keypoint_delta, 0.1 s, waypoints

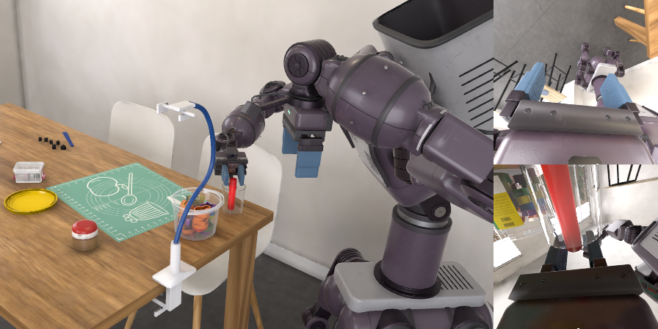R 13 628 1340, 18 17 -97, 98 0 19, 34. L 122 352 852, 1 100 0, -15 0 99, 94. Camera 741, 3 40 92, 100 -8 0

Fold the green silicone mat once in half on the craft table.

R499484504501500500501500500 L501500500498501500498501500
